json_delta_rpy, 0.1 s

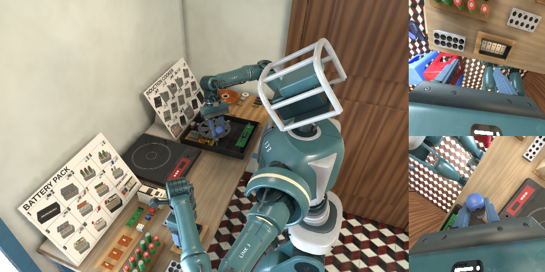R 377 -143 1029, -27 24 -93, 68 73 -1, 32. L 312 313 970, 0 -1 -100, 1 -100 1, 80. Base. Camera -23 805 1856, 34 -69 -64, -91 -41 -4

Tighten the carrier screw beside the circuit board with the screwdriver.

{"right": {"position": {"x": 6.9, "y": -14.5, "z": 4.9}, "rotation": {"roll": 2.4, "pitch": 2.2, "yaw": -3.7}, "grip": 0.00}}
